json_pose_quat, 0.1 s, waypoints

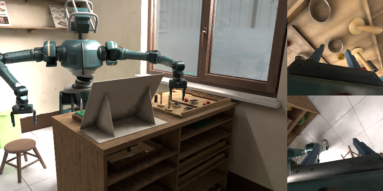R 281 -380 683, 0 0 -100, 0 -100 0, 110. L 493 558 847, 0 0 -100, -33 -94 0, 68. Base. Camera 1867 -84 1244, -93 28 -25, 29 96 2
{"right": {"position": [0.281, -0.380, 0.683], "rotation": [0.000, -1.000, 0.000, 0.000], "gripper": 0.110}, "left": {"position": [0.493, 0.558, 0.847], "rotation": [0.000, -0.986, 0.167, 0.002], "gripper": 0.068}, "base": [0.000, 0.000, 0.000]}

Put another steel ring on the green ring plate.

{"right": {"position": [0.281, -0.381, 0.684]}, "left": {"position": [0.494, 0.558, 0.819], "rotation": [-0.001, -0.986, 0.167, 0.002], "gripper": 0.072}}
